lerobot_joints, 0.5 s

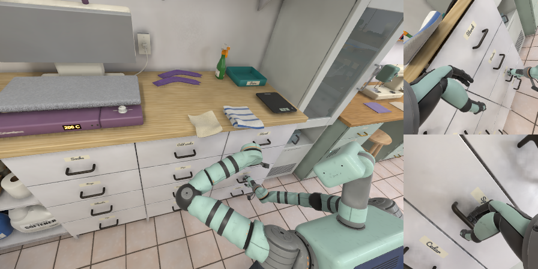R joints 63 22 -63 57 -28 -55 124, 694 -84 54, 50 0 -86, 86 0 50, 19, tips 13 24 104, 18 55 105, 3 55 105. L joints 93 69 -41 128 95 -98 82, 578 121 464, 5 -2 -100, -90 42 -5, 52, tips 13 -7 105, 18 -72 106, 3 -72 105. Torso joints 10. Base. Camera 106 561 1133, 69 -29 -66, -28 -95 13
{"right_j1.pos": 63.0, "right_j2.pos": 21.6, "right_j3.pos": -62.8, "right_j4.pos": 56.7, "right_j5.pos": -27.9, "right_j6.pos": -54.6, "right_j7.pos": 123.6, "right_grip.pos": 23, "right_thumb_x.pos": 13.0, "right_thumb_y.pos": 23.7, "right_thumb_z.pos": 104.1, "right_index_x.pos": 17.8, "right_index_y.pos": 55.1, "right_index_z.pos": 105.1, "right_middle_x.pos": 3.3, "right_middle_y.pos": 54.5, "right_middle_z.pos": 105.4, "left_j1.pos": 93.3, "left_j2.pos": 69.3, "left_j3.pos": -41.3, "left_j4.pos": 127.6, "left_j5.pos": 95.0, "left_j6.pos": -98.4, "left_j7.pos": 82.1, "left_grip.pos": 64, "left_thumb_x.pos": 12.9, "left_thumb_y.pos": -7.1, "left_thumb_z.pos": 104.7, "left_index_x.pos": 17.6, "left_index_y.pos": -71.7, "left_index_z.pos": 105.7, "left_middle_x.pos": 3.5, "left_middle_y.pos": -71.6, "left_middle_z.pos": 105.1, "t1.pos": 9.7, "forward.pos": 0.0, "left.pos": 0.0, "turn_left.pos": 0.0}

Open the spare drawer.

{"right_j1.pos": 62.2, "right_j2.pos": 22.1, "right_j3.pos": -62.6, "right_j4.pos": 58.3, "right_j5.pos": -27.8, "right_j6.pos": -55.4, "right_j7.pos": 123.3, "right_grip.pos": 6, "right_thumb_x.pos": 13.0, "right_thumb_y.pos": 28.3, "right_thumb_z.pos": 104.2, "right_index_x.pos": 17.8, "right_index_y.pos": 46.5, "right_index_z.pos": 105.2, "right_middle_x.pos": 3.3, "right_middle_y.pos": 45.0, "right_middle_z.pos": 105.4, "left_j1.pos": 93.2, "left_j2.pos": 69.3, "left_j3.pos": -41.3, "left_j4.pos": 127.6, "left_j5.pos": 95.0, "left_j6.pos": -98.4, "left_j7.pos": 82.1, "left_grip.pos": 65, "left_thumb_x.pos": 12.9, "left_thumb_y.pos": -7.2, "left_thumb_z.pos": 104.7, "left_index_x.pos": 17.6, "left_index_y.pos": -71.9, "left_index_z.pos": 105.7, "left_middle_x.pos": 3.5, "left_middle_y.pos": -71.5, "left_middle_z.pos": 105.1, "t1.pos": 9.7, "forward.pos": -0.1, "left.pos": -0.2, "turn_left.pos": 0.0}
